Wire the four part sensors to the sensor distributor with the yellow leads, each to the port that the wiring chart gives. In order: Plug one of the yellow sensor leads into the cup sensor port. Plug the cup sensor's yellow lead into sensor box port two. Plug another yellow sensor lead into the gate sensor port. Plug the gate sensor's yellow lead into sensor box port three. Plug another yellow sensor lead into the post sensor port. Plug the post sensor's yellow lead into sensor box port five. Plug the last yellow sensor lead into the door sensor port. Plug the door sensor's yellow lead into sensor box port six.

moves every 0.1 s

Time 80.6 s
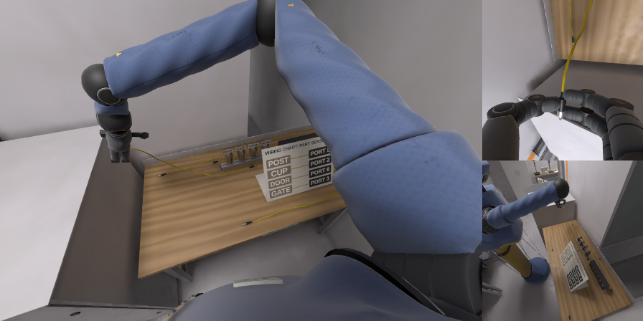C549 R377618369450579535509545411005t500485658i515511660m485513659e518521377 E485548

R474455470496502504500e482480489
R478457465495502504500e484481489
R483460459495502503500
R488462455494503503500
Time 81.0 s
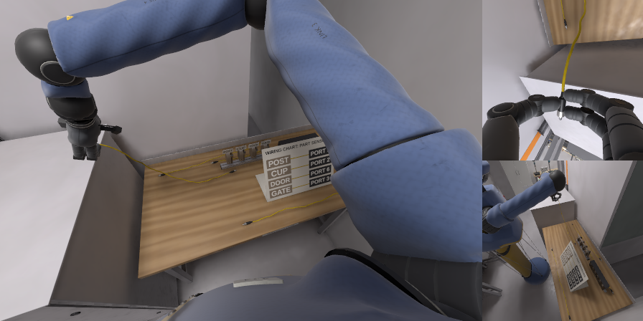C549 R369600353447579531504539408005t500485658i515511660m485513659e511511372 E485548

R494467453494503503500
R500472454494503502500
R509479460494503501500e498487494
R517487469495504501500e506489498
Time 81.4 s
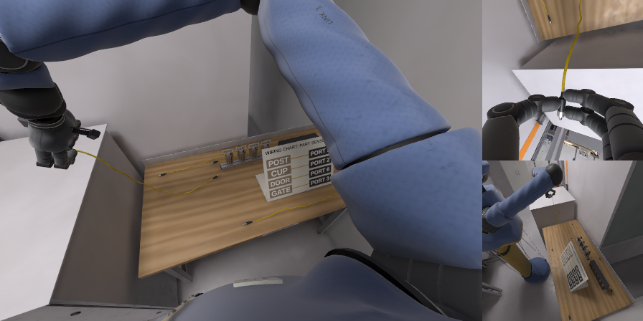C549 R371589335446580527498531405005t500485658i515511660m485513659e508503368 E485548

R528498482496504500500
R537509496498504499500
R543518509499505499500
R545524517499505498500
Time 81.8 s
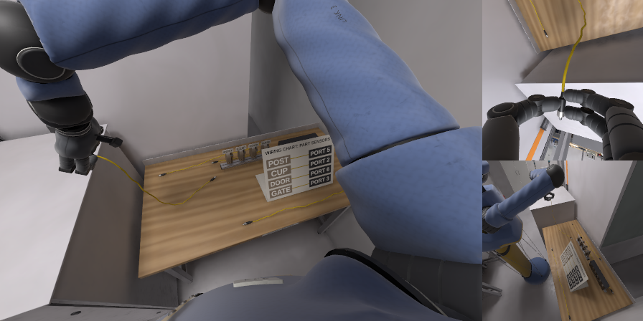C549 R387595335448580529491528405005t500485658i515511660m485513659e516503371 E485548

R545527521499505498500e537514515
R545528522500506498500
R545529522500507499500
R544530522499509499500
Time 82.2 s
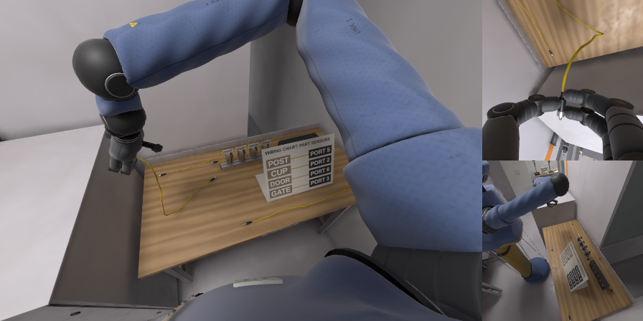C549 R408608346452581533482527406005t500485658i515511660m485513659e532510377 E485548

R544531523498511500500e536521511
R543532524497512500500e537522510
R543532524497512500500e538524509
R543533523497513501500e539526508
